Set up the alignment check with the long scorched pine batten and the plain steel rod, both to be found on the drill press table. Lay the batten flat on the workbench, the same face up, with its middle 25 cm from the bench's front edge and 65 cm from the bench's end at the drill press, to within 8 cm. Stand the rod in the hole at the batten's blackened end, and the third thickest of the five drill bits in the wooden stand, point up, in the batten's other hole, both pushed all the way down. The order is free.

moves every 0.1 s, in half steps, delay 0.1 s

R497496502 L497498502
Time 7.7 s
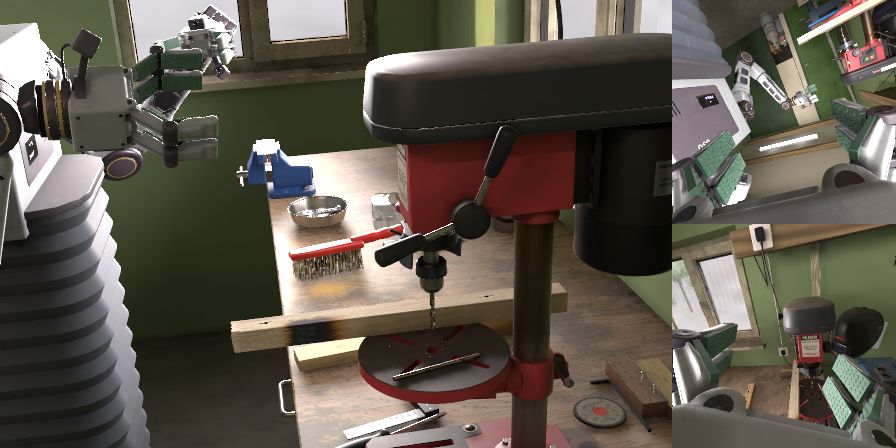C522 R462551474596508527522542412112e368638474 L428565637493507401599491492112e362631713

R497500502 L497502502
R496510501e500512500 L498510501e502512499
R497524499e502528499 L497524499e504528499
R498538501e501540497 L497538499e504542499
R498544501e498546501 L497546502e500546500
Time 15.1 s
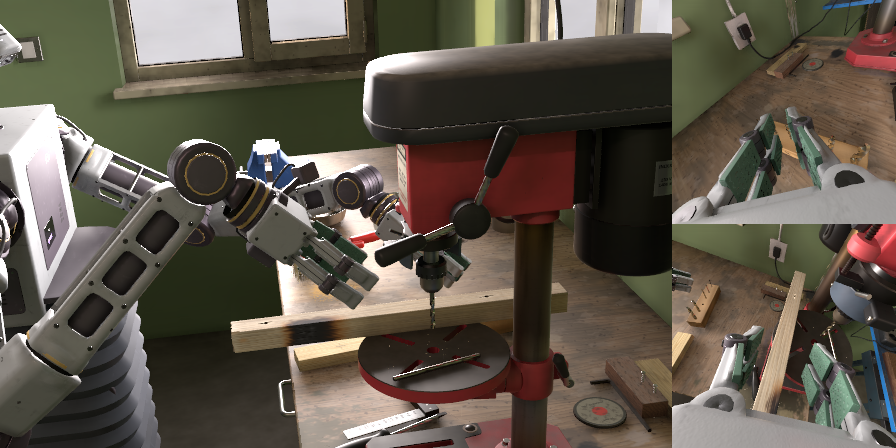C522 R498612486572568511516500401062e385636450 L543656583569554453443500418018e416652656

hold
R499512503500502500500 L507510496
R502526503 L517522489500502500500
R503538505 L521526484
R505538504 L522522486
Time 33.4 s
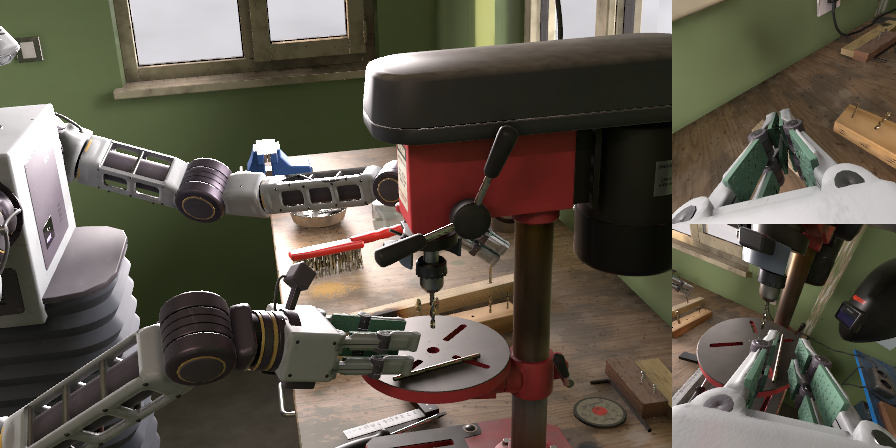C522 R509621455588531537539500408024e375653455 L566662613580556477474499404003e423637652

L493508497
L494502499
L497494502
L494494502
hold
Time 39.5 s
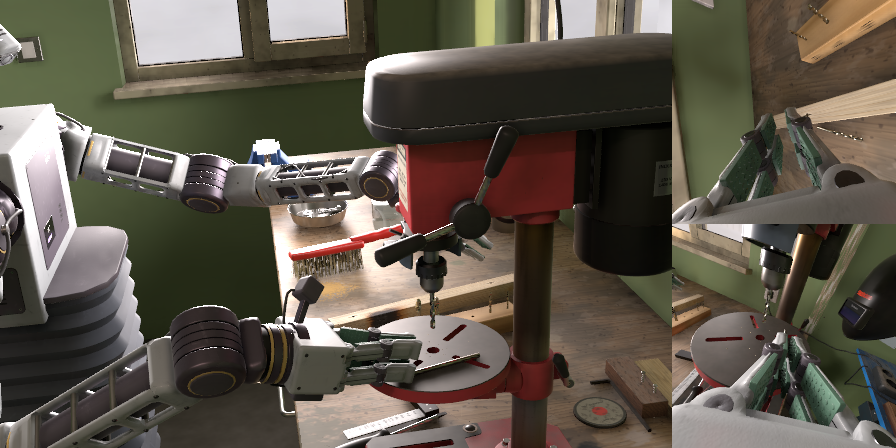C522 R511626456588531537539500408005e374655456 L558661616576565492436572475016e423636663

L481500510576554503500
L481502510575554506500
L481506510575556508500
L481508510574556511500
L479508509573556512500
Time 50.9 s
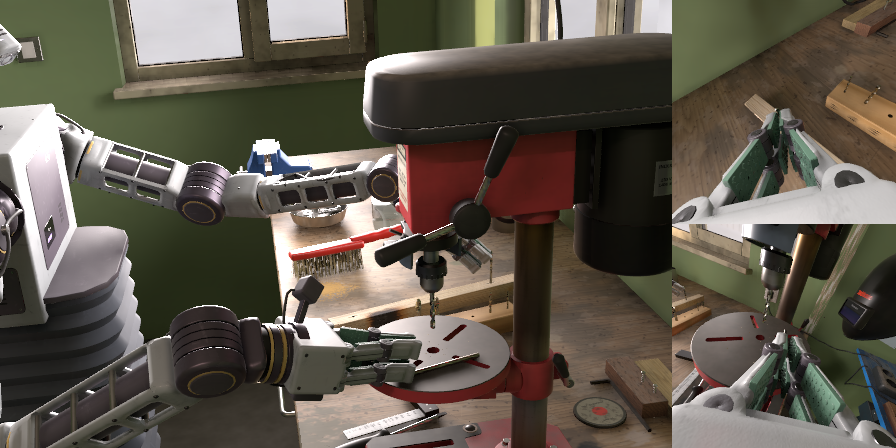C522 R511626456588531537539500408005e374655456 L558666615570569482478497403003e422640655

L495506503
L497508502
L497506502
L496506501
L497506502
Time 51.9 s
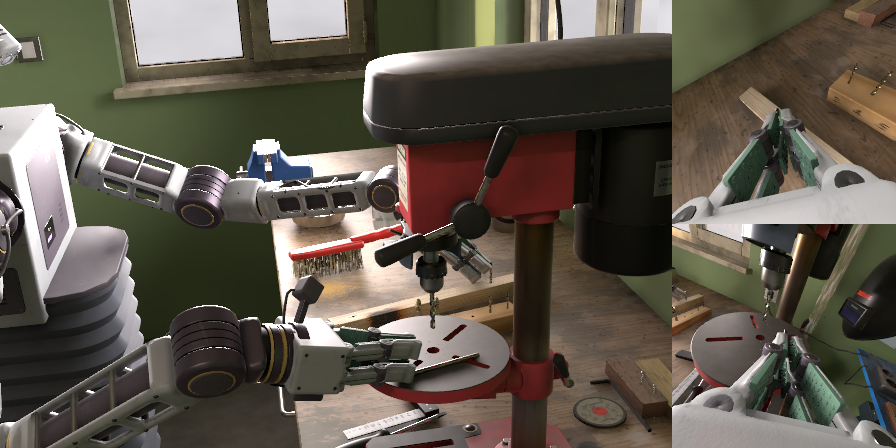C522 R511626456588531537539500408005e374655456 L558672615570569482478497403003e421642655

L497496502
hold
hold
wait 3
R490486499 L494496502499500498524
R479478497 L494494502
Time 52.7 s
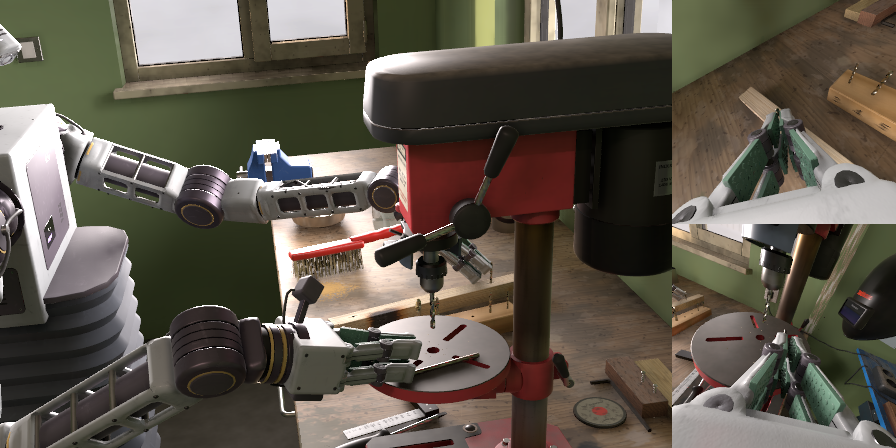C522 R511626456588531537539500408005e374655456 L558672615570569482478497403003e421641655

R458478499500496500500 L492494503
R441484505500490500500 L491492504
R437488534500476500500 L478484507
R437490565500466500500 L466470510500502500500
R445488584502462496500 L453462509496506501500
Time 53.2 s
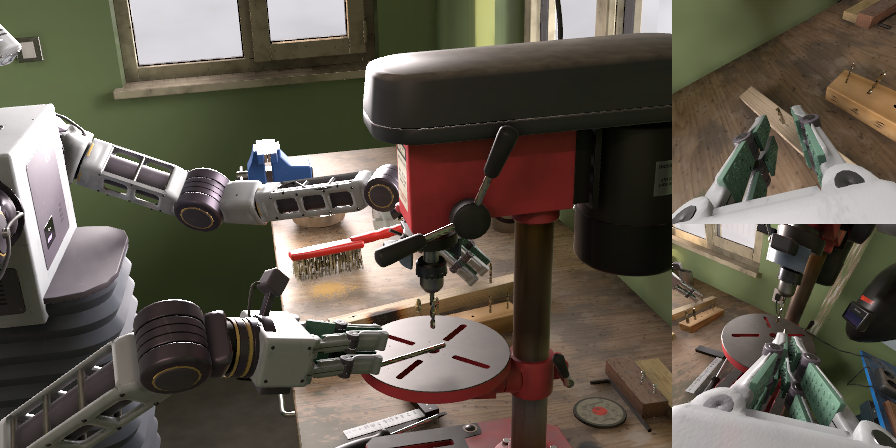C522 R500622458584531544546500411005e369657457 L556670615571568482478497403030e420644657

R449486591504464495500 L442456502490510499500
R458484597511466491500 L427456483481524496500
R468484600515470486500 L419454467472538494500
R478484605520474482500 L414452461465544494500
R485484608523478480500e518552557 L412450457462546494500
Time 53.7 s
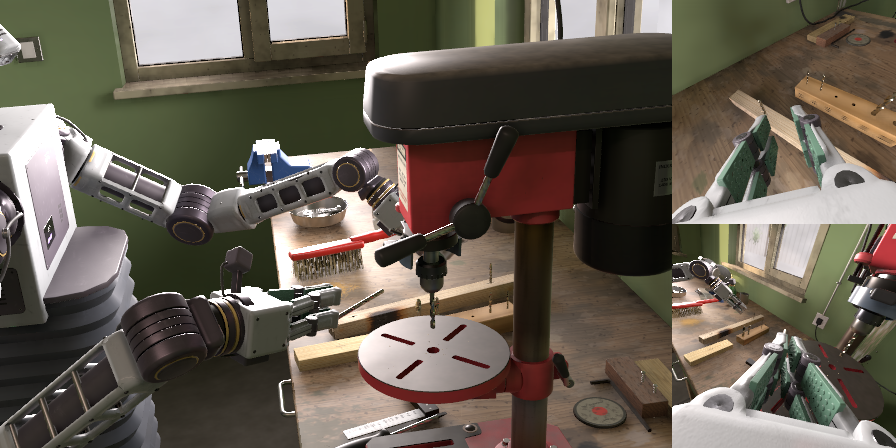C522 R488619482569522569571501429005e369664462 L540660612568563462461486409030e411657668

R488490609525480479500e517558566 L412450457464546493500
R488496606525484479500 L413450459464546493500
R484504604523486480500 L413450459462546494500
R483512602522488483500 L410448458462546494500
R483520602522488486500 L410448458462548494500
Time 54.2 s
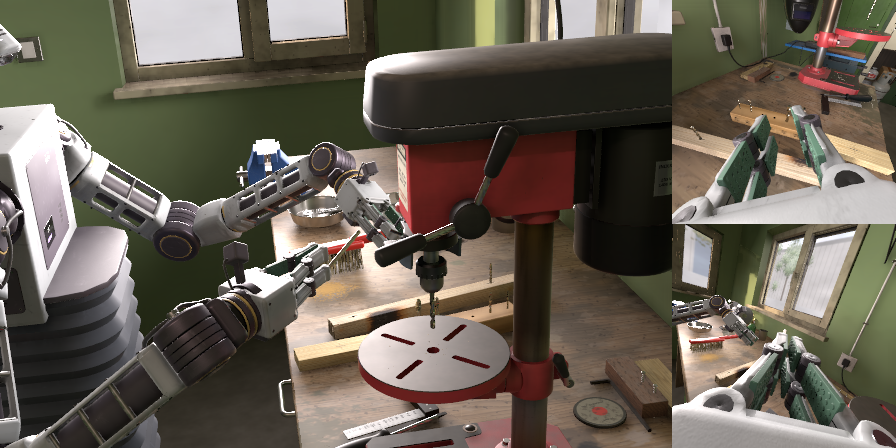C522 R485618510558494581581501442005e370679479 L517647601547539421428465440030e402667672

R484524599520490487500 L410448458463548491500
R484528599518492488500 L412448460463546491500
R483528598518492488500e486534588 L412450460462546494500
R483526595518492488500 L422450453468542495500
R486524588517492489500 L438456450472534494500
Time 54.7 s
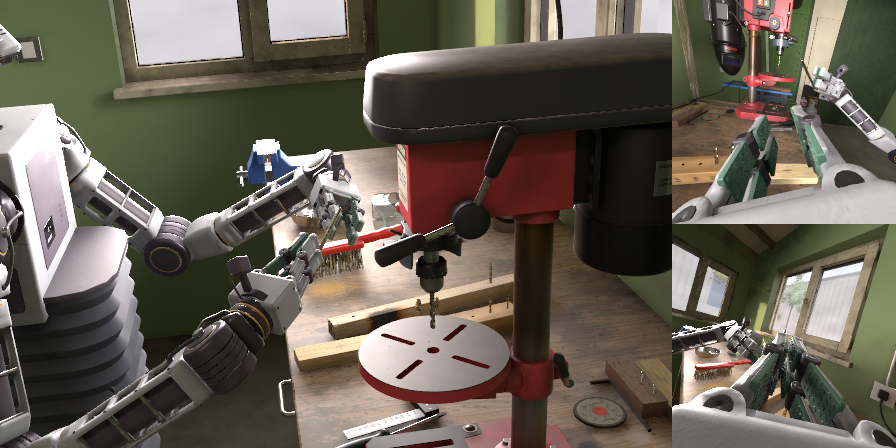C522 R481626537549472583586501449005e365690500 L493635590510507401410458488030e397673664

R488518565513494491500 L463466455483520497500
R491512542508496495500 L486478464
R494506523 L496488479
R496502512500498500500 L498494489
hold
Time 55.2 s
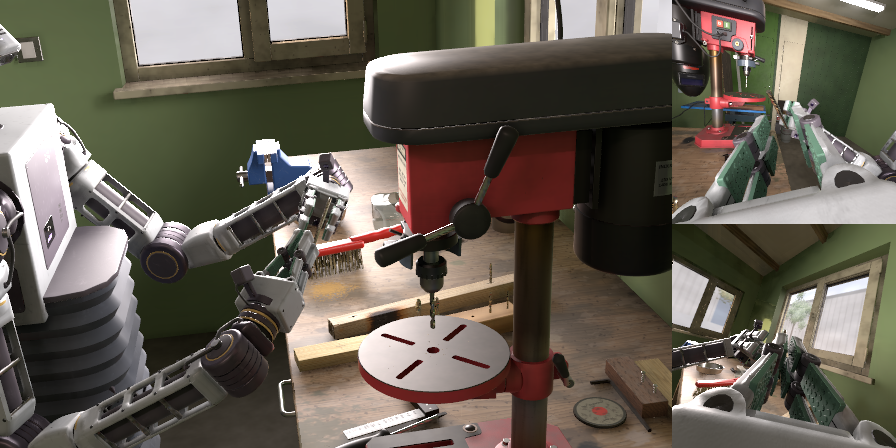C522 R479630552543460581588500453005e362693514 L485628579494495400408460507030e398672656

hold
hold
hold
L503484486
L509470470
L510464460
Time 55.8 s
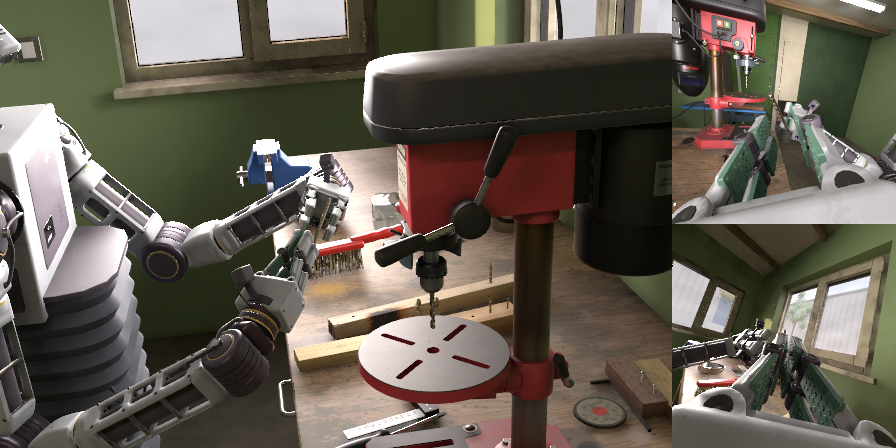C522 R479631553542460581589500454005e362693514 L486627577494495400409460507030e399672655

L508468461499500503500
R497496502 L504472466
L501478473500498500500
L500488486
L498494497
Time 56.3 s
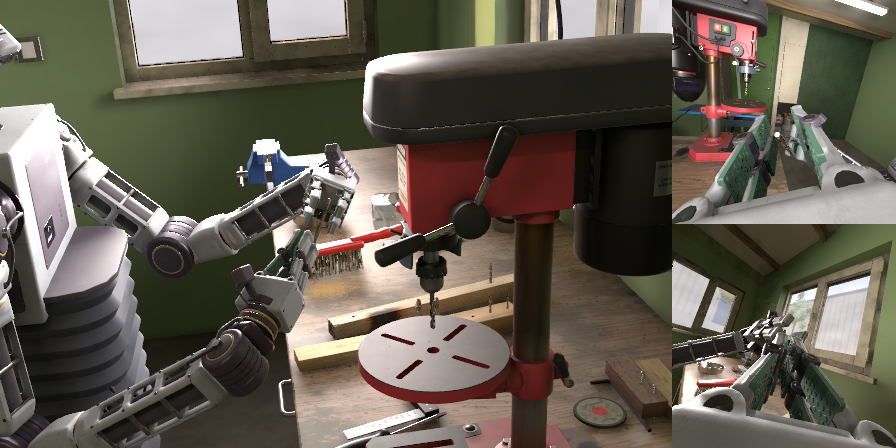C522 R479631553542460581589500454005e362693514 L489620567494494400409459508030e404667650

hold
hold
L497498502500500500470
hold
hold
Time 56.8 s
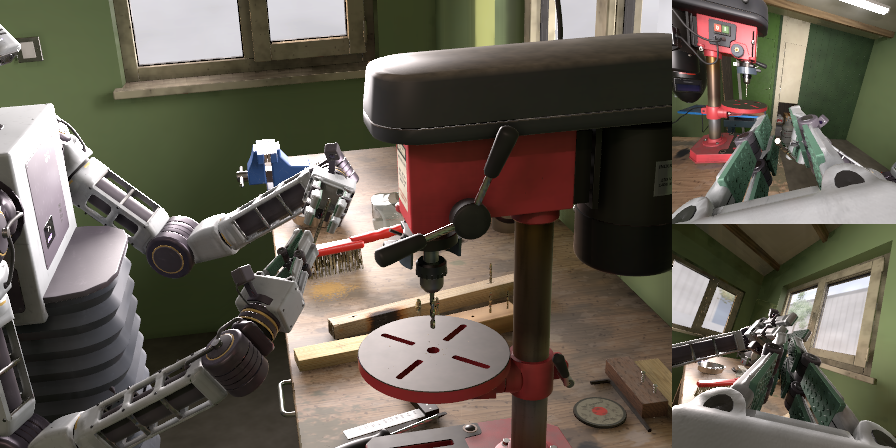C522 R479631553542460581589500454005e362693514 L489620566495495400409459507020e404667650

hold
hold
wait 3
R498496501502500499528
hold
hold
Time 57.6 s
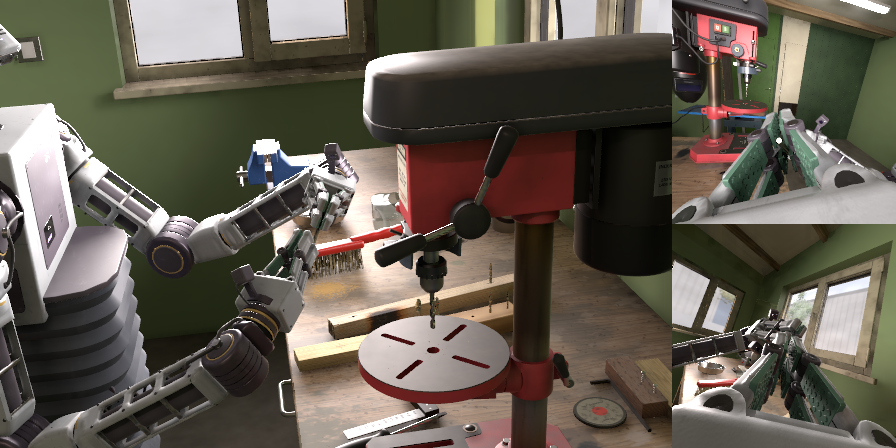C522 R479631553542459581589500454005e362693514 L489620566495495400409460507004e404667650

hold
hold
R497498502
R492502491
R481512472
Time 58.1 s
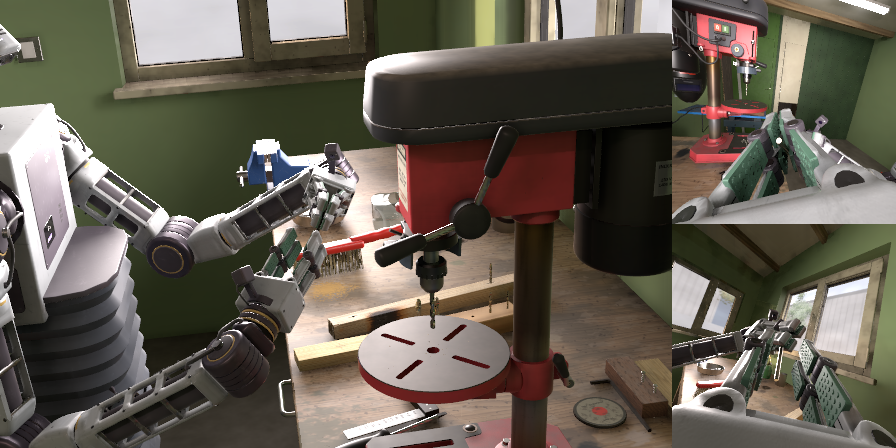C522 R479631553542459581589500454034e362693515 L489620566495495400409459507004e404667650

R472520454497502502500 L498496501
R465520444492502503500
R468510444482506509500 L502488511
R475494454470512520500e471480423 L510478527502498499500
R480480465462516525500e479468402 L514486536515490497500
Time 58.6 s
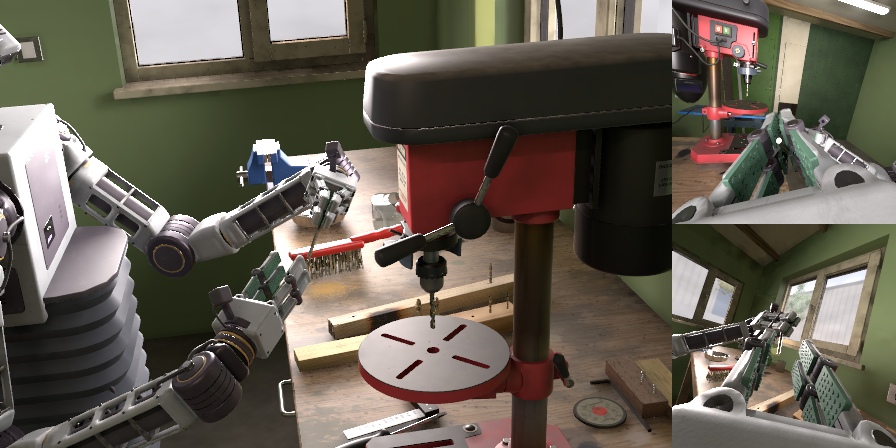C522 R472635539548470583587501450034e354692508 L490618568495495400409459507004e405666650

R481474472457516526500e487458389 L516512535533476495500
R483476478462514522500 L515532531543466493500
R486482483473512518500 L515540531546464494500
R491488487485508510500 L515542531548462493500
R493490490493502504500 L515542531549462491500
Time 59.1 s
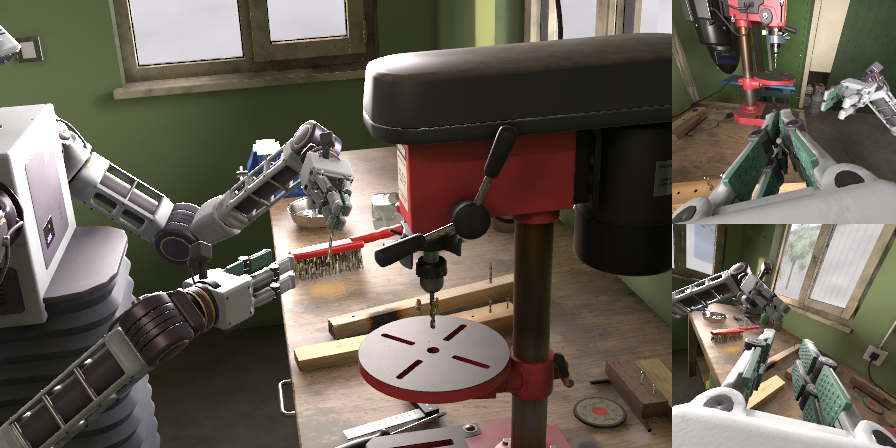C522 R468631532561507579579500439034e350682483 L494625576521528406410467471004e406665663

R493490490 L515542531549464491500
R493490490 L514542532548464493500
R492492491 L511544528543466493500
R492492491 L508550523536474496500
R492490491 L505558516524482496500
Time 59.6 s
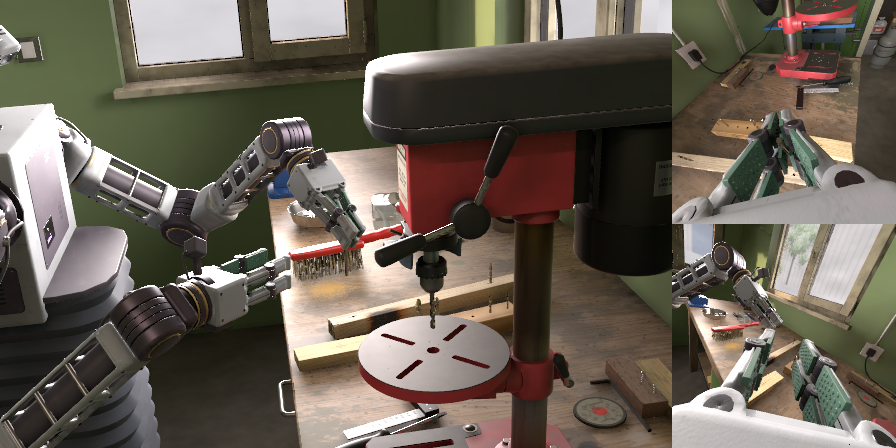C522 R467629529561509579579500439034e350681480 L499637583550560437425494434004e407660674

R493490490 L500562507511492498500
R495490492 L497556502503498501500
R493492493 L497544502
R493492493 L497532502
R493492493 L497524502
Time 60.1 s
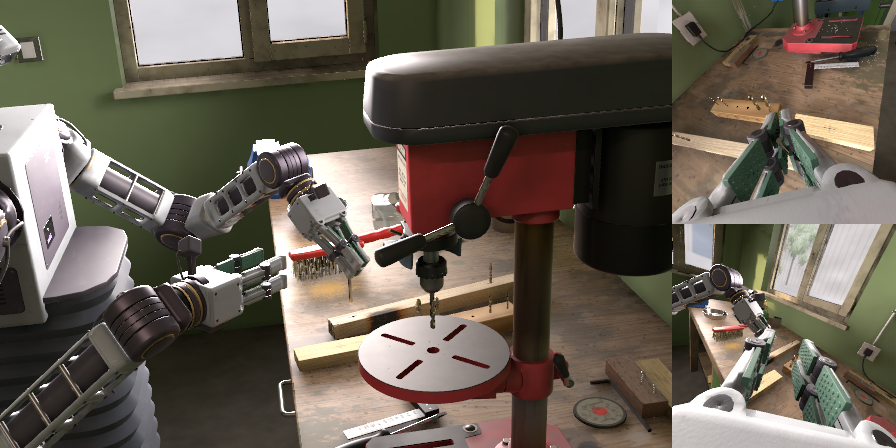C522 R466627526561509579579500439034e349680480 L499652585554564445429500430004e404664676

R493492493 L498514501
R494492494 L498506501
R496492493
R494492494
R494492494
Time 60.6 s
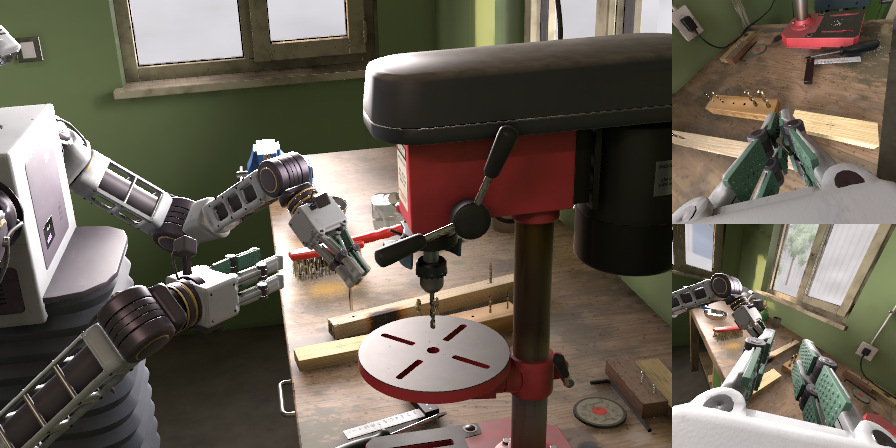C522 R465626523561509579579500439034e349680479 L499656585554564445429500430004e402666676

R495494496
R496494498
hold
hold
hold
L499502498502500499500
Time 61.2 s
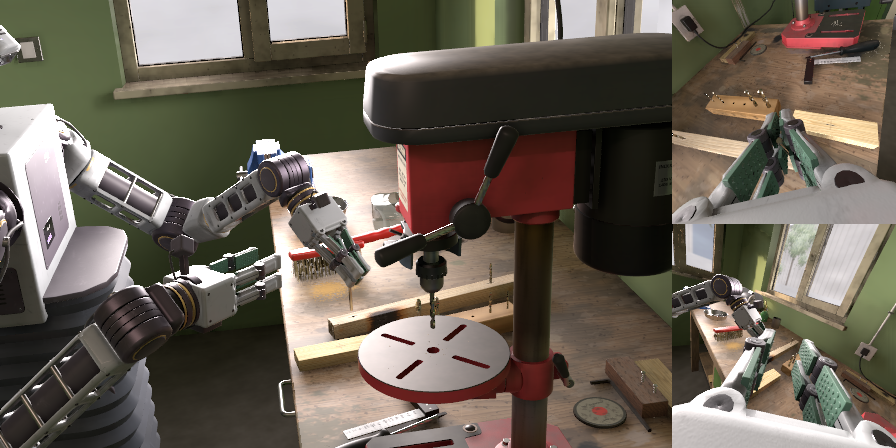C522 R465625522560509579579501439034e349680479 L499656585554564445429500430004e402665676

L501506497
L501508497
L498506501
L498502501
L498500501
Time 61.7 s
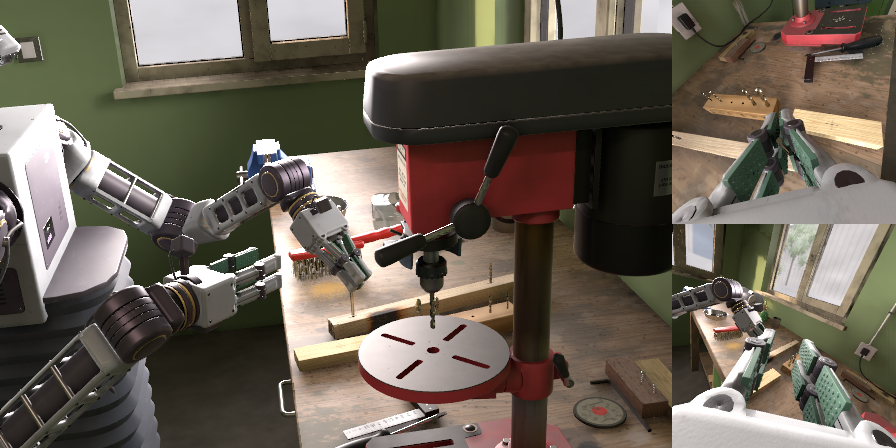C522 R465625522560509579579501439034e349680479 L500658584554564446429500430004e402666676

hold
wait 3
L497498502
hold
L497500502
hold
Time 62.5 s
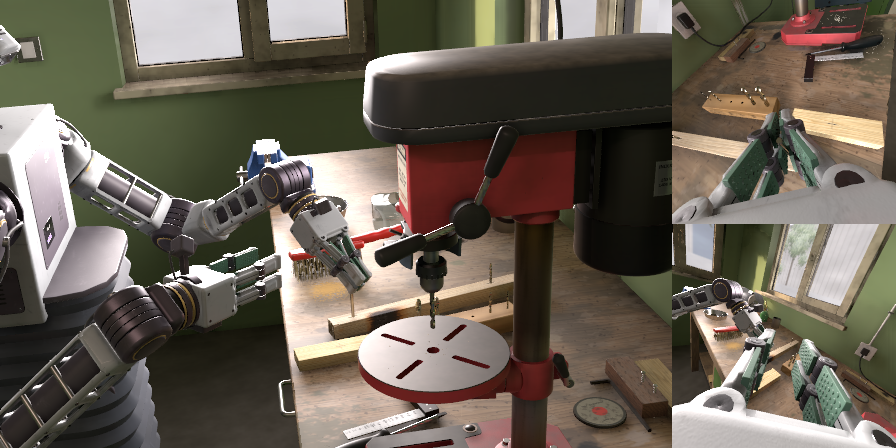C522 R465625522560509579579501439034e349680479 L500658584554564446429500430004e401666676

L497500502
hold
L498500501
L498502501
L497504502
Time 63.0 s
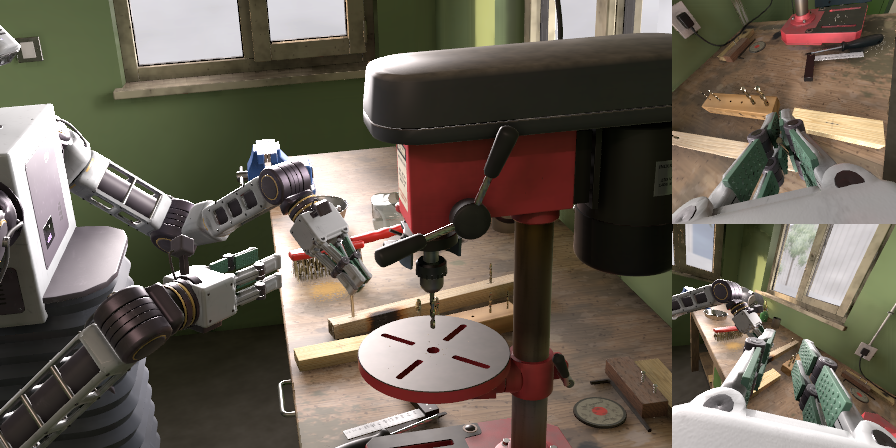C522 R465625522560509579579500439034e349680479 L500659584554564446429500430004e401666676

L497504502
L497506502
L498508501
L498508501
L497508502
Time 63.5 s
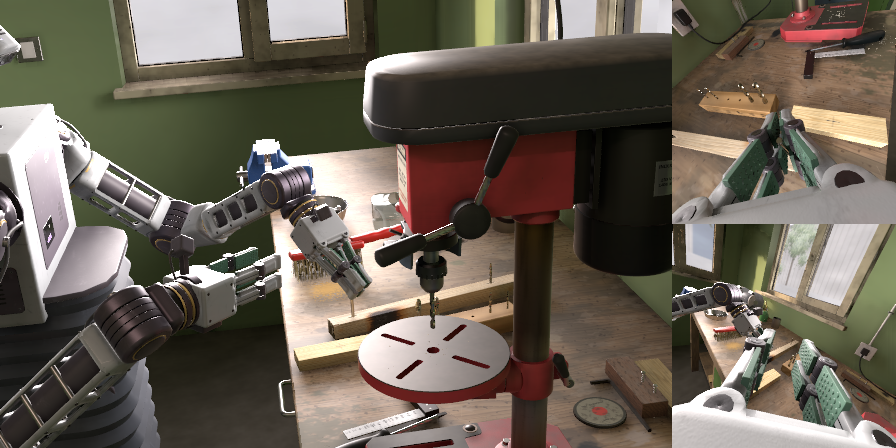C522 R465625522560509579579500439034e349680479 L500661584554564446429501430004e400667676

L497510502
L498512501
L498510501
L498508501
L498512501
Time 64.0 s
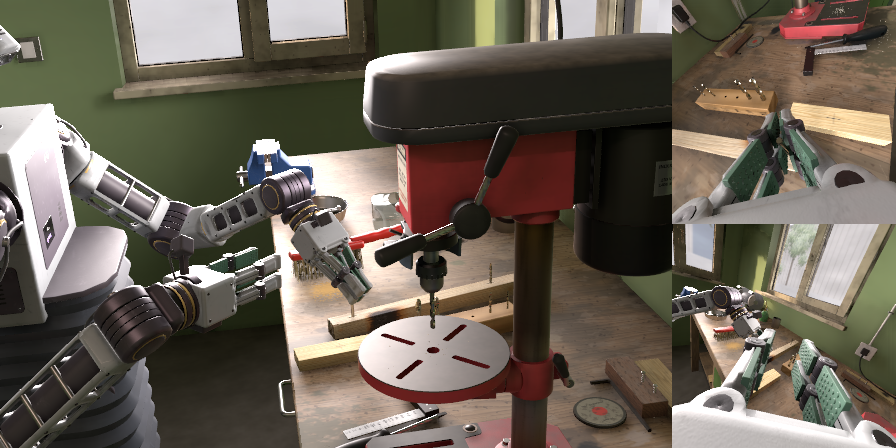C522 R465625522560509579579500439034e349680479 L500664584554564446429501430004e399668676

L498512501
L497510502
L497510502
L498498501500500500500
hold
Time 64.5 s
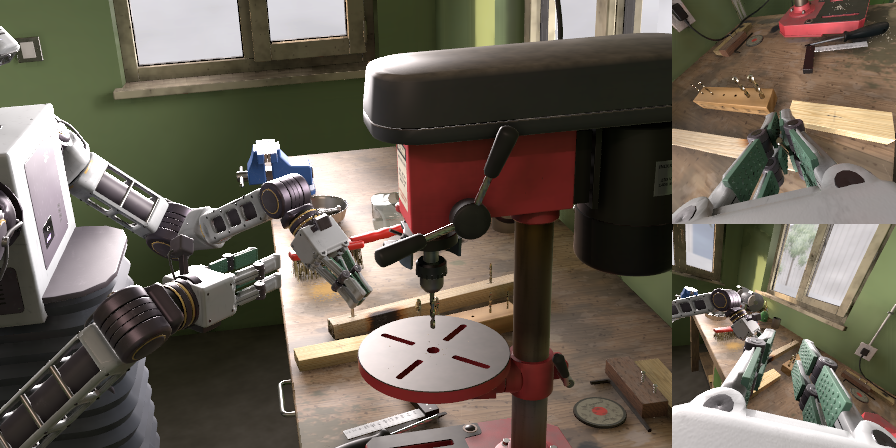C522 R464625522560509579579500439034e349680479 L500666584555564446429501430004e399669676

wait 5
L498500501
L498502501
L498506501
L498510501
L498512501
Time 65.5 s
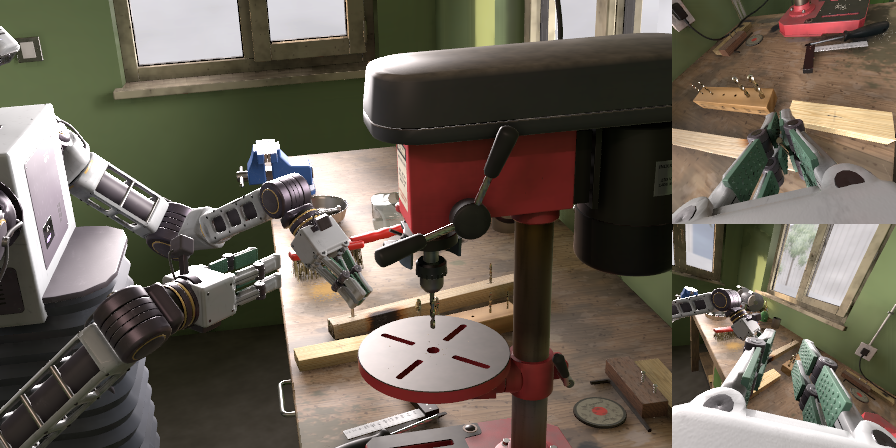C522 R464625522560509579579500439034e349680479 L500666584555564446429501430004e399669676

L498516501
hold
L498498501
hold
hold
hold
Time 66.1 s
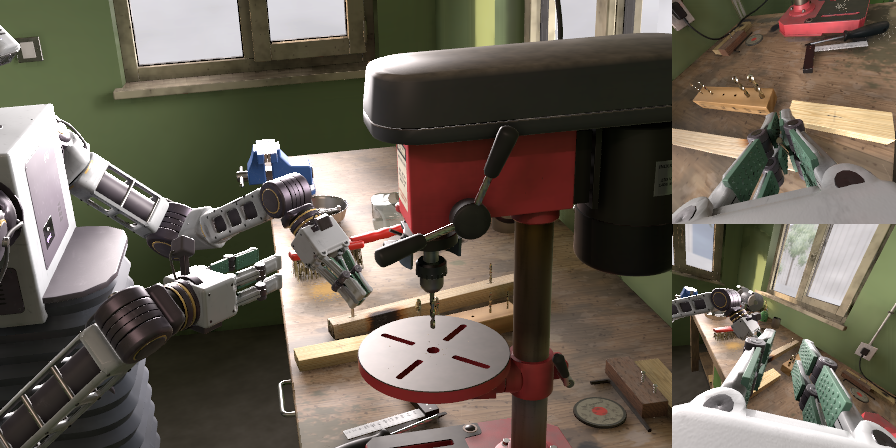C522 R465626522560509579579501439034e349680479 L500666584554564446429501430004e399669676

hold
hold
L498498501500500500530
hold
hold
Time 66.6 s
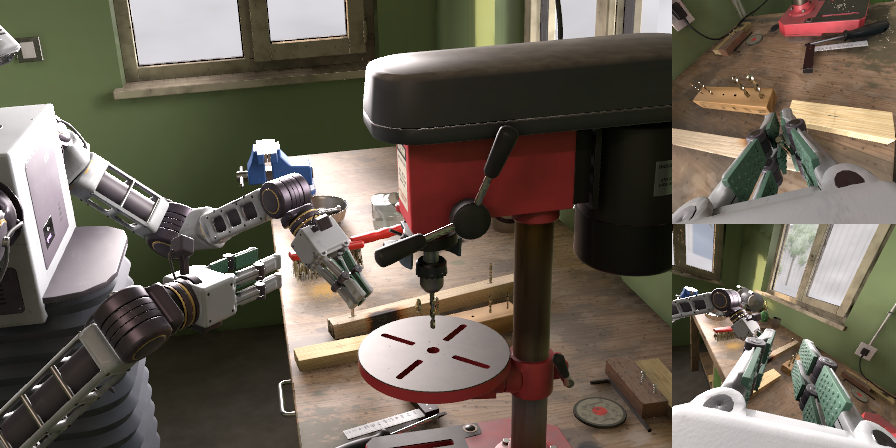C522 R465625522560509579579500439034e349680479 L500666584554564446429501430012e399669676

hold
hold
hold
L494492506
L483482518
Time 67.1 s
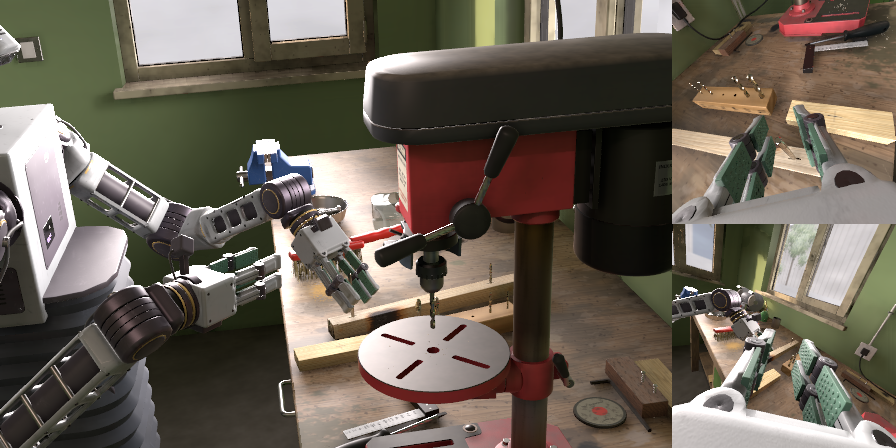C522 R465625522560509579579500439034e349680479 L500666584554564446429501430036e399669676

L469472530
L458462542
L455454548
L465448559
L472442566
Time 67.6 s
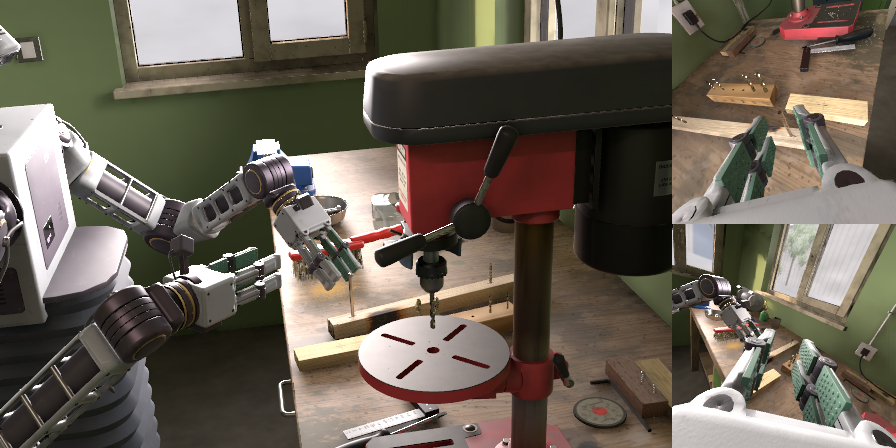C522 R464625522560509579579500439034e349680479 L491657593555564446429501430036e395669684

L480436575
L486432581
L488434580
L488440570
L491456552
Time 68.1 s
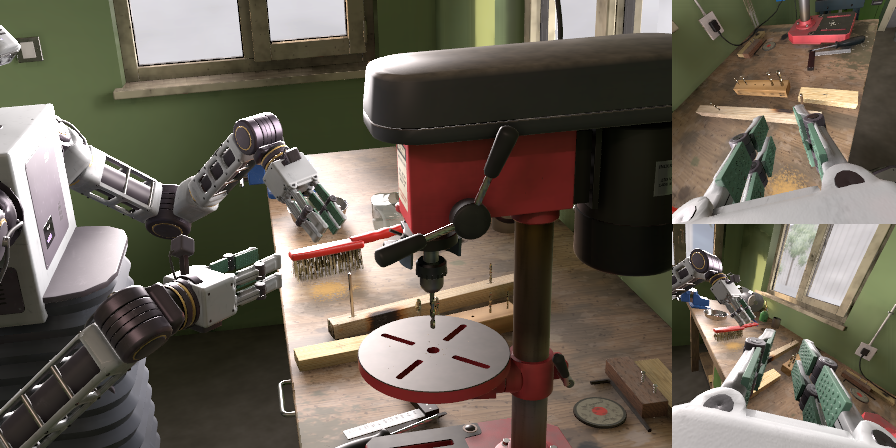C522 R465625522560509579579500439034e349680479 L486641613555564446429501430036e393664696

L494470535
L497484517
hold
hold
hold
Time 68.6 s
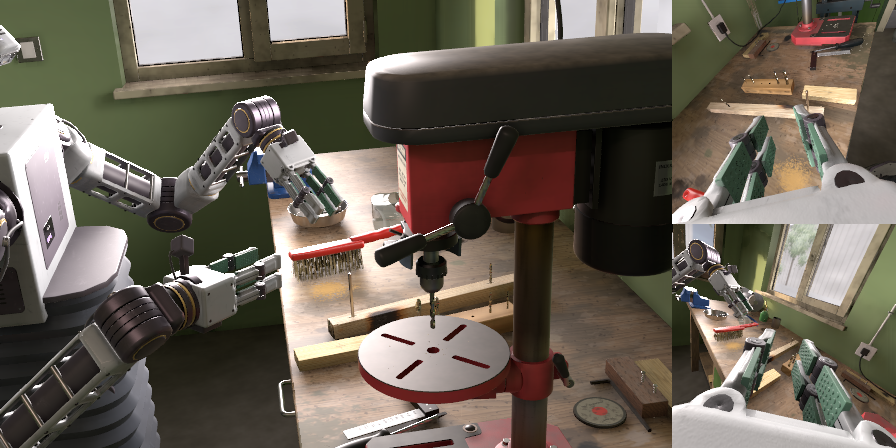C522 R465625522560509579579501439034e349680479 L486636619554564446429501430036e392661700

hold
hold
hold
hold
hold
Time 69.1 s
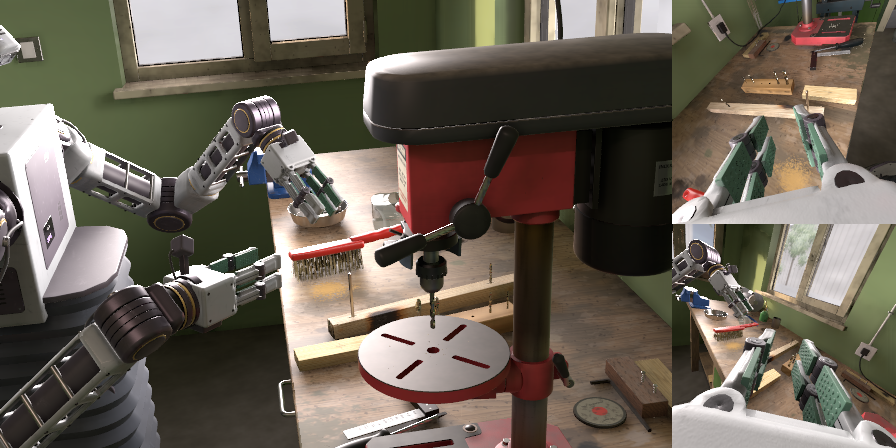C522 R465625522560509579579500439034e349680479 L486636619554564446429501430036e392661700

hold
hold
hold
hold
hold
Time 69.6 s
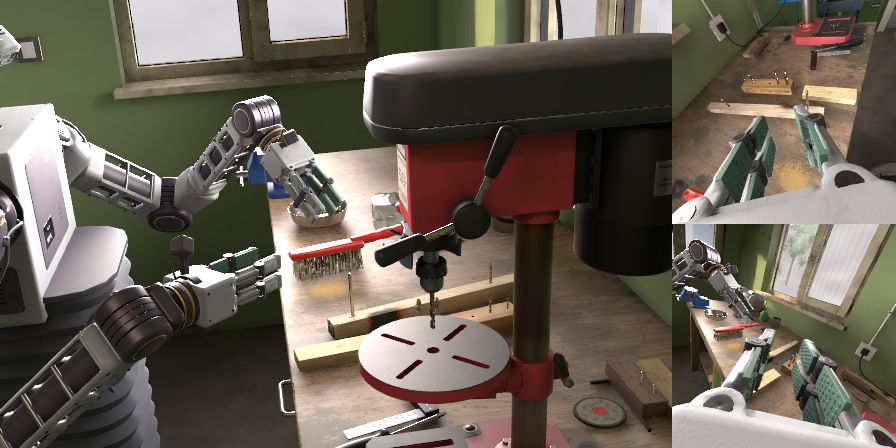C522 R465625522560509579579500439034e349680479 L486636619554564446429501430036e392661700

done
